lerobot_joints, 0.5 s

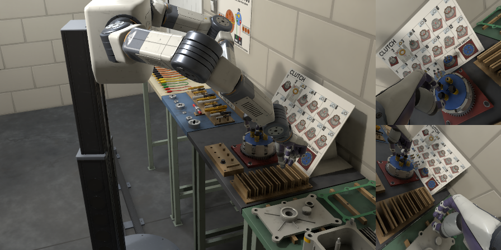R joints 103 51 -145 90 -38 13 130, 566 -296 1022, 0 0 -100, 71 70 0, 10, tips 15 34 124, 23 59 125, 6 59 126, -10 40 66, -21 39 59. L joints 71 17 -108 99 34 -85 117, 507 28 977, -2 -1 -100, -94 -35 2, 11, tips 15 -28 124, 15 -66 125, 7 -43 74, -10 -40 66, -21 -39 59. Torso joints 899. Base. Camera 291 -1412 1746, -2 89 -46, 100 1 -2
{"right_j1.pos": 103.4, "right_j2.pos": 50.9, "right_j3.pos": -144.9, "right_j4.pos": 90.2, "right_j5.pos": -38.5, "right_j6.pos": 13.0, "right_j7.pos": 129.5, "right_grip.pos": 10, "right_thumb_x.pos": 15.3, "right_thumb_y.pos": 34.2, "right_thumb_z.pos": 124.4, "right_index_x.pos": 23.2, "right_index_y.pos": 59.2, "right_index_z.pos": 125.0, "right_middle_x.pos": 6.0, "right_middle_y.pos": 59.3, "right_middle_z.pos": 125.6, "right_ring_x.pos": -10.1, "right_ring_y.pos": 40.0, "right_ring_z.pos": 66.0, "right_little_x.pos": -21.4, "right_little_y.pos": 39.2, "right_little_z.pos": 59.3, "left_j1.pos": 71.4, "left_j2.pos": 17.0, "left_j3.pos": -108.3, "left_j4.pos": 98.8, "left_j5.pos": 33.7, "left_j6.pos": -84.6, "left_j7.pos": 117.1, "left_grip.pos": 12, "left_thumb_x.pos": 15.3, "left_thumb_y.pos": -28.2, "left_thumb_z.pos": 124.4, "left_index_x.pos": 15.0, "left_index_y.pos": -65.8, "left_index_z.pos": 125.5, "left_middle_x.pos": 6.5, "left_middle_y.pos": -43.4, "left_middle_z.pos": 74.2, "left_ring_x.pos": -9.7, "left_ring_y.pos": -39.9, "left_ring_z.pos": 65.8, "left_little_x.pos": -21.2, "left_little_y.pos": -39.2, "left_little_z.pos": 59.4, "t1.pos": 899.1, "forward.pos": 0.0, "left.pos": 0.0, "turn_left.pos": 0.0}

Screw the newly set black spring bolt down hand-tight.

{"right_j1.pos": 103.3, "right_j2.pos": 50.9, "right_j3.pos": -144.8, "right_j4.pos": 90.1, "right_j5.pos": -38.5, "right_j6.pos": 13.0, "right_j7.pos": 129.5, "right_grip.pos": 10, "right_thumb_x.pos": 16.1, "right_thumb_y.pos": 34.7, "right_thumb_z.pos": 124.4, "right_index_x.pos": 23.2, "right_index_y.pos": 59.2, "right_index_z.pos": 125.0, "right_middle_x.pos": 6.0, "right_middle_y.pos": 59.3, "right_middle_z.pos": 125.6, "right_ring_x.pos": -10.1, "right_ring_y.pos": 40.0, "right_ring_z.pos": 65.5, "right_little_x.pos": -20.7, "right_little_y.pos": 39.3, "right_little_z.pos": 58.8, "left_j1.pos": 62.9, "left_j2.pos": 4.2, "left_j3.pos": -93.8, "left_j4.pos": 76.5, "left_j5.pos": 47.0, "left_j6.pos": -110.9, "left_j7.pos": 149.3, "left_grip.pos": 3, "left_thumb_x.pos": 15.3, "left_thumb_y.pos": -33.2, "left_thumb_z.pos": 124.4, "left_index_x.pos": 16.0, "left_index_y.pos": -60.8, "left_index_z.pos": 125.5, "left_middle_x.pos": 6.5, "left_middle_y.pos": -43.5, "left_middle_z.pos": 74.5, "left_ring_x.pos": -9.7, "left_ring_y.pos": -39.9, "left_ring_z.pos": 65.8, "left_little_x.pos": -20.8, "left_little_y.pos": -39.3, "left_little_z.pos": 59.6, "t1.pos": 899.6, "forward.pos": 0.0, "left.pos": 0.0, "turn_left.pos": 0.0}
